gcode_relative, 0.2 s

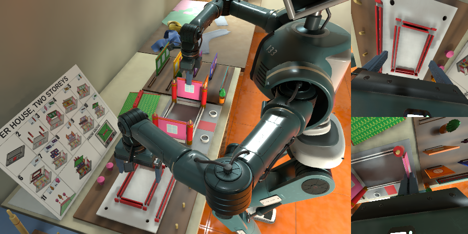R 398 -84 123, 0 -5 -100, -1 -100 5, 3. L 430 371 72, 0 0 -100, 100 -1 0, 110. Base. Camera 170 835 749, 23 -72 -65, -95 -30 0

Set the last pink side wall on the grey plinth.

T1 G91 G1 X0.5 Y11.9 Z-4.3 A-2.9 B0.1 C0.0 S0.4
